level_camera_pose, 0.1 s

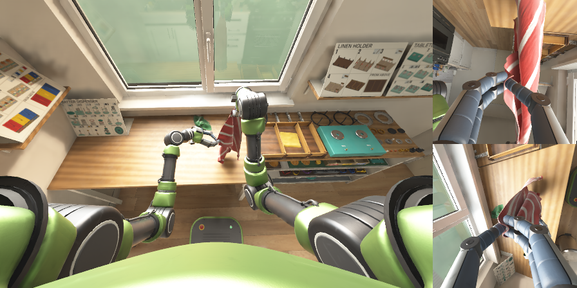R 96 487 489, -7 90 42, -2 42 -91, 0, tips 0 -5 146, 12 6 147, -12 5 147. L 0 672 435, 88 47 -5, 4 4 100, 0, tips 0 6 146, 12 -4 147, -12 -3 148. Base. Head 0 58. Camera 1782, 0 85 53, 100 0 0
R524622372493590542498542409000t500500500i500500500m500500500 L500668359588547495504504600000t500500500i500500500m500500500 B500500500 E500500

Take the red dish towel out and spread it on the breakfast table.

R524616372t500531479i500474485m500475486 L500662359t500488494i500510495m500511495
